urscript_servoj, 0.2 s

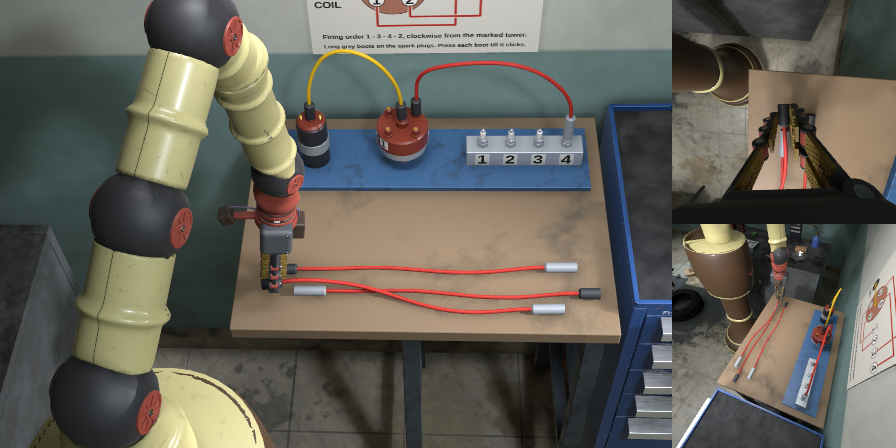R joints 28 46 0 123 23 18 42, 449 -189 984, -1 14 -99, 100 -6 -2, 18. Torso joints 442. Camera -588 -288 2455, 61 -1 -79, -11 -99 -7
servoj([0.4965, 0.8002, -0.0086, 2.1410, 0.4033, 0.3079, 0.7413])
rq_move(220)
set_torso([0.442])

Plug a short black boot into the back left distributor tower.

servoj([0.4438, 0.8188, -0.0548, 2.0871, 0.0132, 0.3613, 1.0542])
rq_move(254)
